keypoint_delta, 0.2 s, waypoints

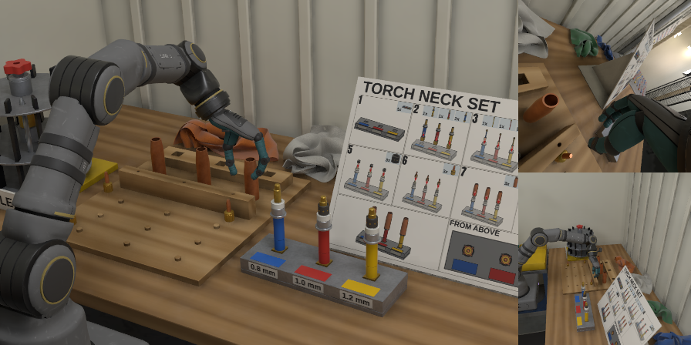R -59 679 1374, -5 99 -13, 95 0 -32, 29, tips 13 19 105, 18 60 105, 4 60 106. Base. Camera 792, -2 45 89, 100 5 0

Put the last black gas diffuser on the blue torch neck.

R462529556499500494499500494t500499500i500500500m500500500 B500500500
